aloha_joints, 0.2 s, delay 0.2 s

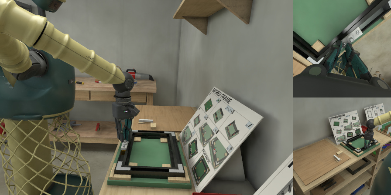R joints 135 55 28 119 -78 -59 -80, 622 -356 931, 0 0 -100, -79 -62 0, 14. Torso joints 654. Camera 814 -1078 1294, -13 96 -25, 99 14 3
[2.360, 0.959, 0.481, 2.084, -1.366, -1.035, -1.405, 0.12, 0.654]

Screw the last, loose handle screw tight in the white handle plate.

[2.358, 0.981, 0.487, 2.092, -1.378, -1.049, -1.680, 0.00, 0.653]
